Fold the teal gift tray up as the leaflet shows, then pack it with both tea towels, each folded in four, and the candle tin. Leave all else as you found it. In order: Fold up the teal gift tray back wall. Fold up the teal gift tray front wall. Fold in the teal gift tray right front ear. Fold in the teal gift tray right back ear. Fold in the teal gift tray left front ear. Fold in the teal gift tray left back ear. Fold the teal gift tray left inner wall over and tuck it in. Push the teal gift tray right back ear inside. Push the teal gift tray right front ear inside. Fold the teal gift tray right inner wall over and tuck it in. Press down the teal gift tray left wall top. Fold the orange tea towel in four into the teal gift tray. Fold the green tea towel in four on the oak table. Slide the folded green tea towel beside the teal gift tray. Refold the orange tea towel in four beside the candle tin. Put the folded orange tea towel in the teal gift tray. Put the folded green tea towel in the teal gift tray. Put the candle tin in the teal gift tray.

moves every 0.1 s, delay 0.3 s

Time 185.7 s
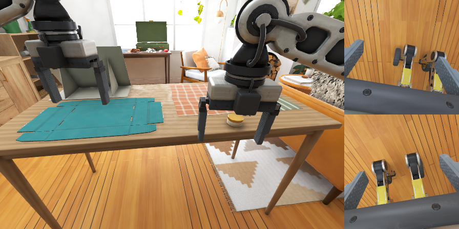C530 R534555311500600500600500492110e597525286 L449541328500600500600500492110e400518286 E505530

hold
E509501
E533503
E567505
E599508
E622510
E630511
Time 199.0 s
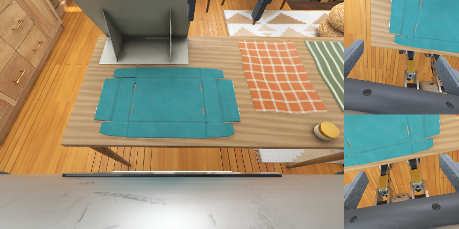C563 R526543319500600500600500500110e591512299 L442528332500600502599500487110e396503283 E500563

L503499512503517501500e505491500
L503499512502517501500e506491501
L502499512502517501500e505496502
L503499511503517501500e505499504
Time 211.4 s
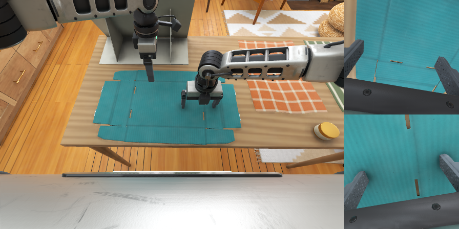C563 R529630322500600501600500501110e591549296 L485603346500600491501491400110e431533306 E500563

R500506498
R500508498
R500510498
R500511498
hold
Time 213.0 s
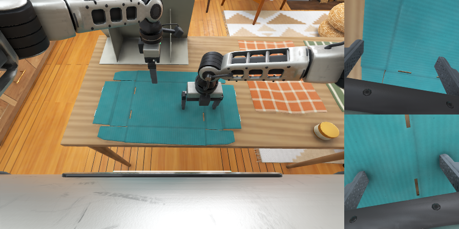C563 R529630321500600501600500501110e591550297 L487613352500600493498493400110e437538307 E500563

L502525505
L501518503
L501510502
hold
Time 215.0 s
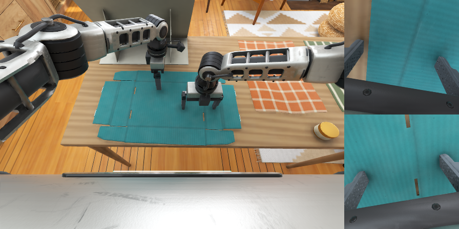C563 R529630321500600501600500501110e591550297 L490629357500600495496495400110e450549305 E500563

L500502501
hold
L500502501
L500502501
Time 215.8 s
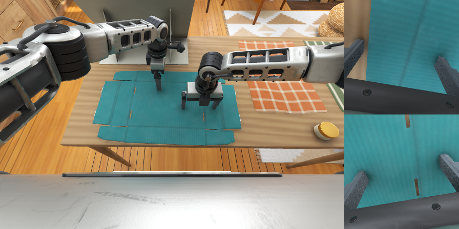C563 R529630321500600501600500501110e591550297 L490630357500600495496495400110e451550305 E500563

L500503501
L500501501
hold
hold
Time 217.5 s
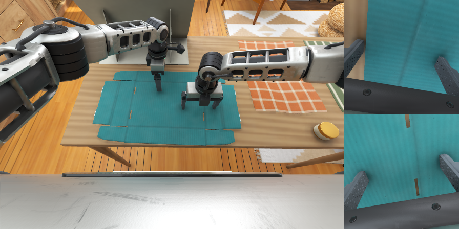C563 R529630321500600501600500501110e591550297 L490630356500600495496495400110e450550305 E500563

L500501499
L500501499
L500501499
hold
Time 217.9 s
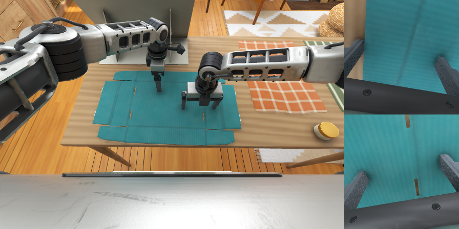C563 R529630321500600501600500501110e591550297 L490630356500600495496495400110e450550305 E500563

L500500498
L500501501
L500501501
hold
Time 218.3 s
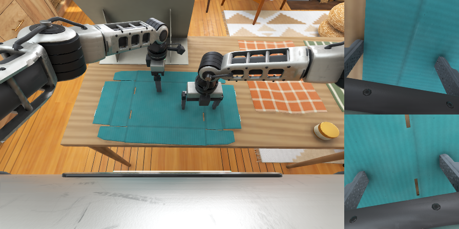C563 R529630321500600500600500501110e591550296 L490630355500600495496495400110e449550305 E500563

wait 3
L500501500
hold
L500501499
hold
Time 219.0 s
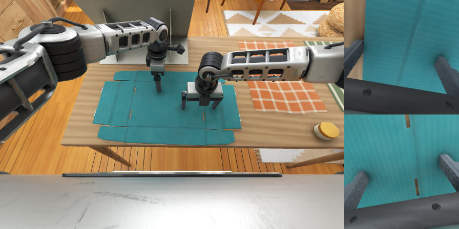C563 R529630321500600501600500501110e591550297 L490630355500600495496495400110e449550305 E500563

hold
L500500499
L500499499
L500498499
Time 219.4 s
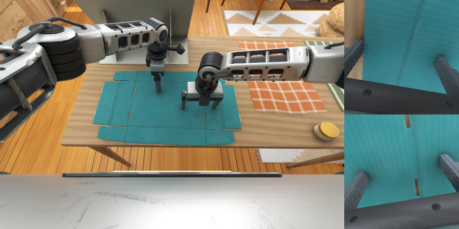C563 R529630321500600500600500501110e591550296 L490630355500600495496495400110e449550305 E500563

L500498499
L500497498
L500497498
R501511498 L501497499
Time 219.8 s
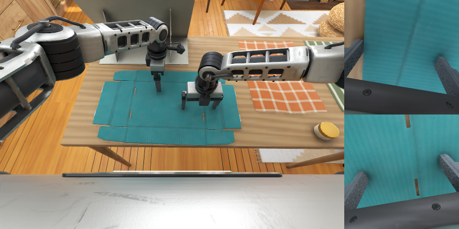C563 R529630321500600500600500501110e591550296 L490630355500600495496495400110e448550305 E500563

L501496498
L500495499
L499496500
L500496499
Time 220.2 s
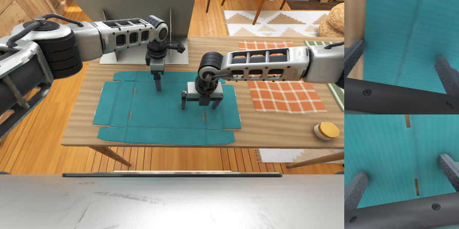C563 R529630321500600501600500501110e591550297 L490628355500600495496495400110e447549305 E500563

L500496499
L500496499
L500497499
L500497499
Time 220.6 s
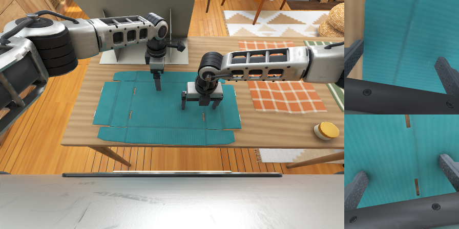C563 R529630321500600501600500501110e591550297 L490626354500600495496495400110e445548305 E500563

L500498500
hold
hold
hold
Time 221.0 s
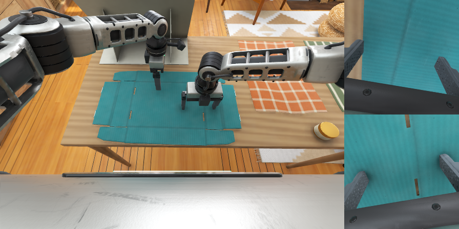C563 R529630321500600501600500501110e591550297 L490624353500600495496495400110e444547306 E500563

R501513498
R501515498
hold
R501516498
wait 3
L503503502
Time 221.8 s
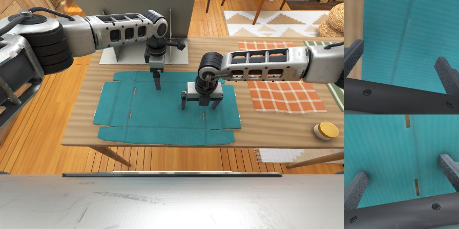C563 R529631321500600501600500501110e591550297 L490624353500600495496495400110e444546306 E500563

L506504504
L509506505500499500500
L511507506
L510509506
L508511505501500500500
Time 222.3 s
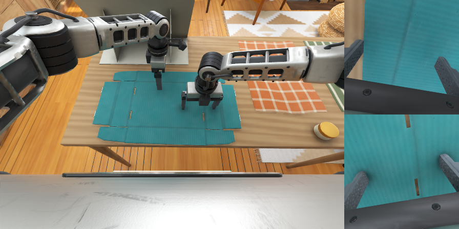C563 R529631321500600501600500501110e591550297 L491625354500600495496495400110e446547306 E500563

L504511503
L501508502
L500505502
hold
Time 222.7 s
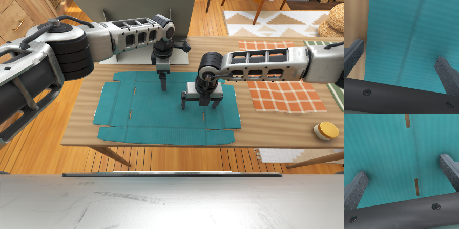C563 R529631321500600501600500501110e591550297 L495629356500600496497496400110e453549305 E500563

hold
hold
hold
L500502501
hold
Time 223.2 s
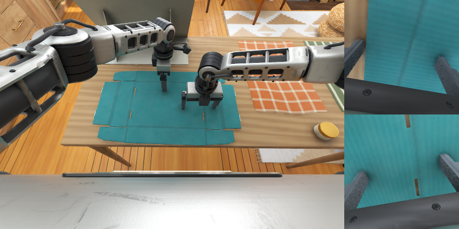C563 R529631321500600501600500501110e591550297 L495630356500600496497496400110e455551304 E500563

L500503501
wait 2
L500502501
L500503501
hold
L500504501
L500501501
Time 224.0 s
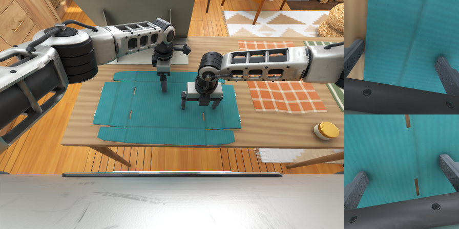C563 R529631321500600501600500501110e591550297 L495631356500600496497496400110e455551304 E500563

L500501501
hold
hold
hold
hold
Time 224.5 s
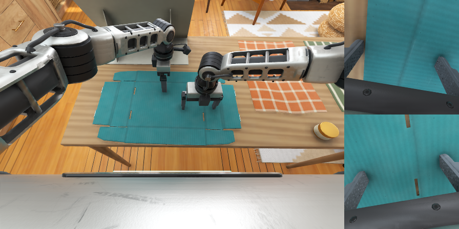C563 R529631321500600501600500501110e591550297 L495631356500600496497496400110e454551304 E500563

L500502501499500500497
hold
L500502501500500500497
hold
L500502501499500500497
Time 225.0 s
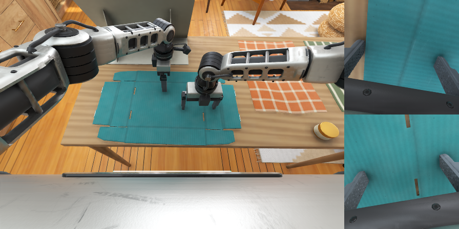C563 R529631321500600501600500501110e591550297 L495631356500600495497495400107e455551304 E500563

hold
L500502500499500500497
hold
hold
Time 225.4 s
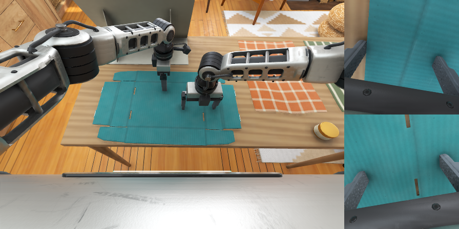C563 R529631321500600501600500501110e591550297 L495631356500600496497496400102e455551304 E500563

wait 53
L500501499
hold
L500500499
hold
L500500499
L500499499
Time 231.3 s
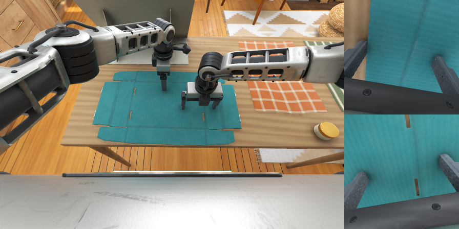C563 R529631321500600501600500501110e591550297 L495631356500600496497496400100e455551304 E500563

hold
L500499499
hold
L500499499
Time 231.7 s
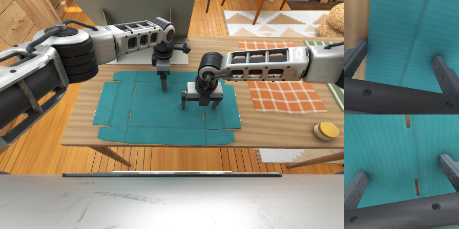C563 R529631321500600501600500501110e591550297 L495630356500600496497496400100e455551304 E500563

L500499499
L500499499
L500499499
hold
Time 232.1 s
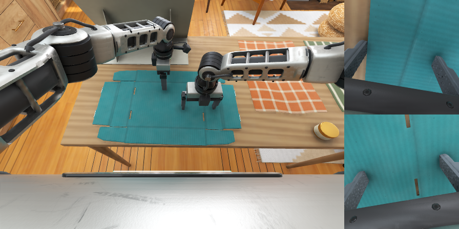C563 R529631321500600501600500501110e591550297 L495629356500600496497496400100e454550304 E500563

hold
hold
hold
hold
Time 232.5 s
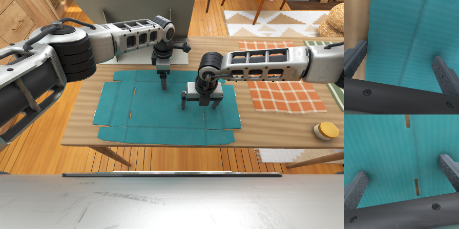C563 R529631321500600501600500501110e591550297 L495629356500600496497496400100e454550304 E500563

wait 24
L501499499
hold
L501498499
L501498500
L501497500
L500498500500500500497
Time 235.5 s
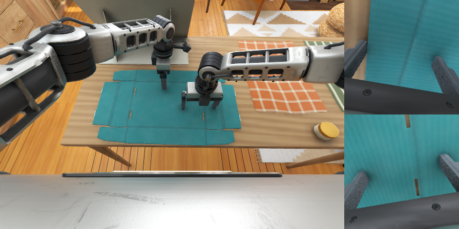C563 R529631321500600500600500501110e591550297 L495629356500600496497496400100e454550304 E500563

L499499502
L499499502500500500497
L500499501
L500500501500500500497
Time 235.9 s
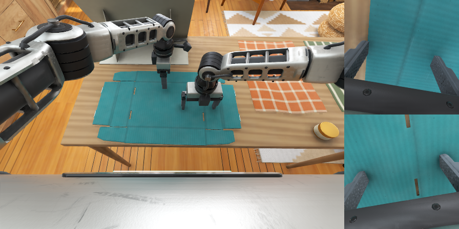C563 R529631321500600501600500501110e591550297 L495627356500600496497496400096e453549305 E500563

hold
L500501502499500500497
hold
L501502501500500500497
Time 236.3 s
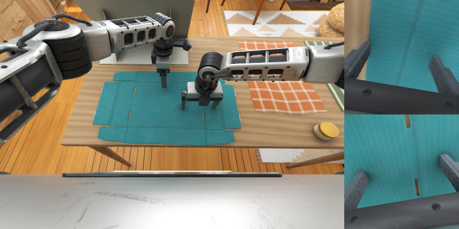C563 R529631321500600501600500501110e591550297 L495626356500600496497496400090e452549305 E500563

hold
L500502501500500500497
hold
L500501501499500500497
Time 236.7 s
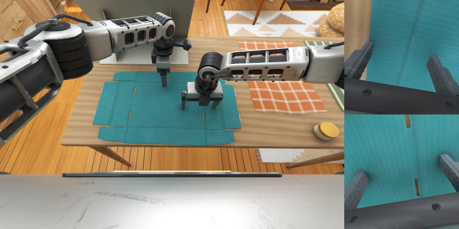C563 R529631321500600501600500501110e591550297 L495626356500600496497496400084e453549305 E500563

hold
L500501501500500500497
hold
L500502502500500500497
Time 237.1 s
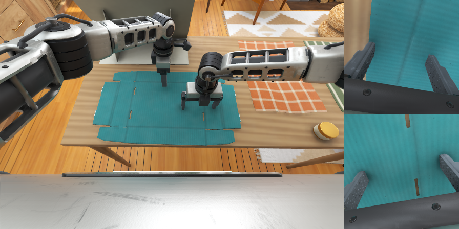C563 R529631321500600501600500501110e591550297 L495626356500600495497495400078e453549305 E500563

hold
L501501501500500500497
L500501501
L500501501499500500497
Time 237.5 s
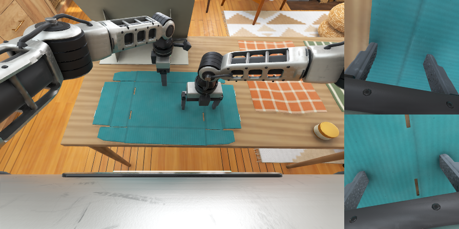C563 R529631321500600501600500501110e591550297 L495627356500600496497496400072e452549305 E500563

hold
L500502501500500500497
hold
L500501501500500500497
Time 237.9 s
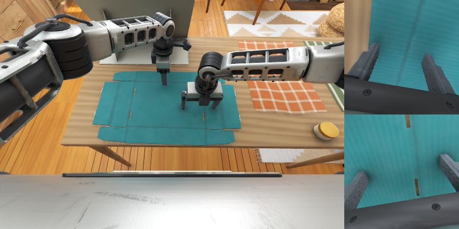C563 R529631321500600501600500501110e591550297 L495626356500600495497495400066e453549305 E500563

L501501501
L500501502499500500497
hold
L500502501500500500497
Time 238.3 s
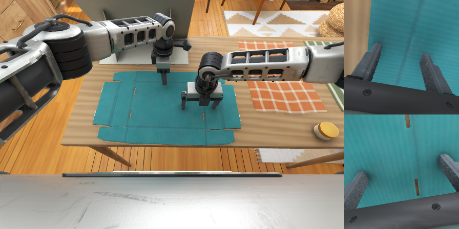C563 R529631321500600501600500501110e591550297 L495626356500600496497496400060e452549305 E500563

hold
L500501501500500500497
hold
L500501501500500500497
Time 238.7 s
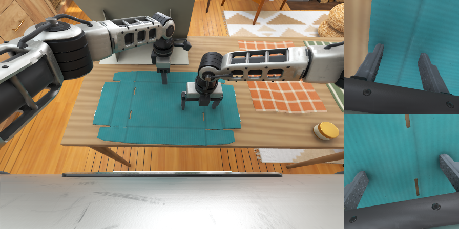C563 R529631321500600501600500501110e591550297 L495627356500600496497496400054e453549305 E500563

hold
L500502502499500500497
hold
L501501501500500500497
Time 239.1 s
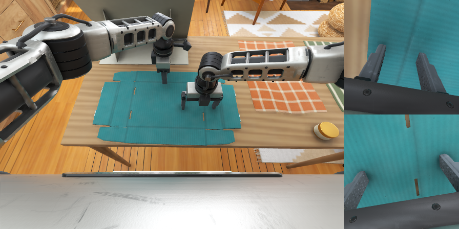C563 R529631321500600501600500501110e591550297 L495626356500600496497496400048e452549305 E500563

L500501501
L499501501500500500497
L500502501
L500502501500500500497
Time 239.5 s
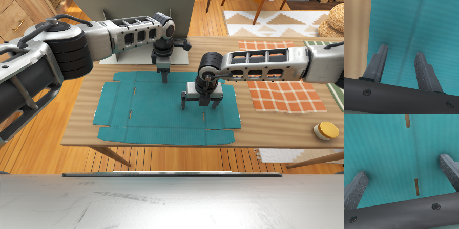C563 R529631321500600501600500501110e591550297 L495626356500600496497496400042e453549305 E500563

L501501501
L500501502499500500497
hold
L500502501500500500497
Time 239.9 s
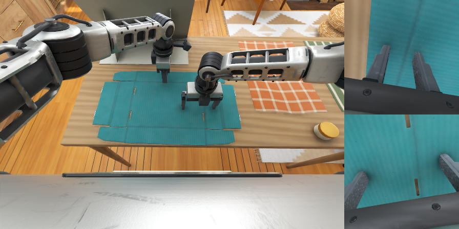C563 R529631321500600501600500501110e591550297 L495627356500600496497496400036e452549305 E500563

hold
L500501501500500501497
hold
L501501501499500500497
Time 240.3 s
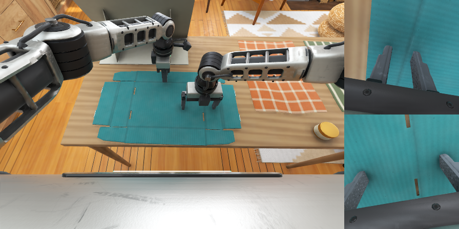C563 R529631321500600501600500501110e591550297 L495627356500600496497496400030e452549305 E500563

hold
L500502501500500500497
hold
L500501501500500500497
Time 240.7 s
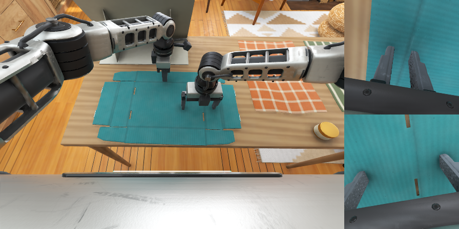C563 R529631321500600501600500501110e591550297 L495626356500600495497495400024e453549305 E500563

L500501501
L500501502500500500497
hold
L500502501499500500497
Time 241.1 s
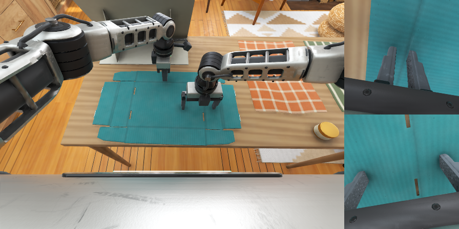C563 R529631321500600501600500501110e591550297 L495626356500600496497496400018e452549305 E500563

L500502501
L501502501500500500497
L500501501
L499501501500500500497
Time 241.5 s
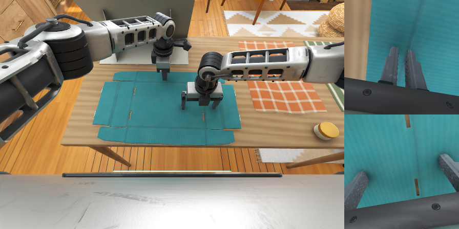C563 R529631321500600501600500501110e591550297 L495627356500600495497495400012e453549305 E500563

hold
L501501502499500500528
R501515498
R501513498499501500500 L501502501500500500540
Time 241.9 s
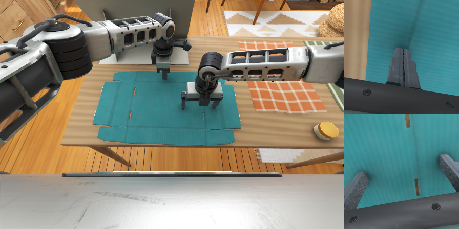C563 R529631321500600501600500501110e591550297 L495627356500600496497496400000e452549305 E500563

R501510498 L499502502500500500527
R501508498499502500500 L499502502500500500538
R500505498
R499504499 L500500501499500500527
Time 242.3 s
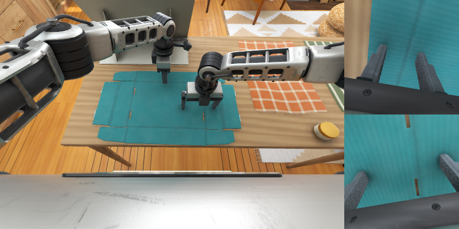C563 R529630321500600500600500501110e591550297 L495627356500600496497496400055e453549305 E500563

R497503499499502500500 L500500501
R494503500 L501501501
R492503501 L500503501
R492503502 L500505501
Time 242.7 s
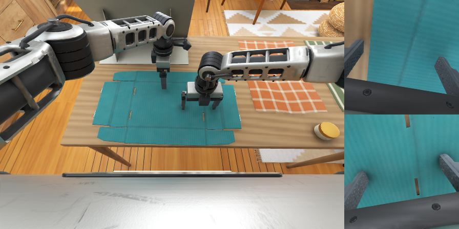C563 R528630321500600500600500501110e591549296 L495627356500600495497495400110e453549304 E500563

R492503503 L500507500
R492503503 L500507500
R494503502 L500507500
R496503502 L500506500
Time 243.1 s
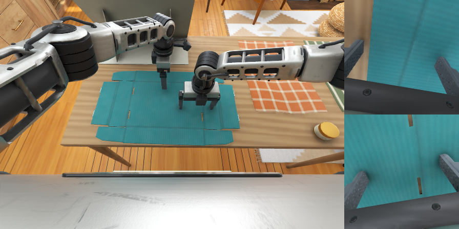C563 R526630321500600499600500499110e589550297 L495628356500600495497495400110e455550304 E500563

L500504500
R498503501
hold
hold
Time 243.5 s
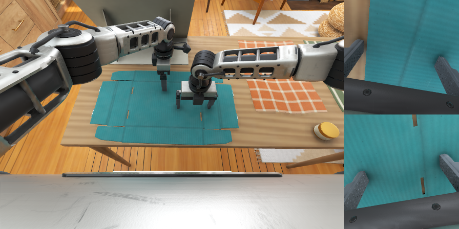C563 R524630322500600499600500499110e587550298 L495630356500600495497495400110e456551303 E500563

L500501499
L500501497
L500501495
L500501493
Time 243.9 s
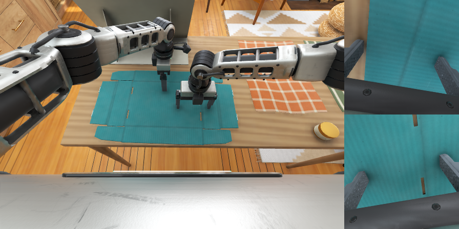C563 R524630322500600499600500499110e587550298 L495630356500600495498495400110e456551303 E500563

L500501492
L501501491
L501501490
L502501489
